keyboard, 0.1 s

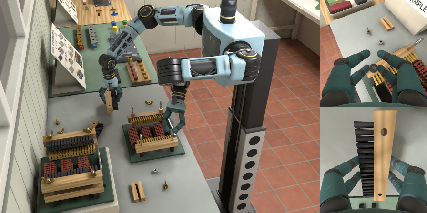R -267 1047 1508, 0 100 0, -98 0 -19, 51, tips 19 -32 131, 19 35 131, -19 35 131, -19 -32 131. L 41 967 1154, -20 71 -68, -96 0 29, 13, tips 19 15 131, 19 -14 131, -19 -15 131, -19 15 131. Base. Camera 1115, -1 59 81, 100 1 0

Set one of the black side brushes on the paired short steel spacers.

R> x15 L> f10
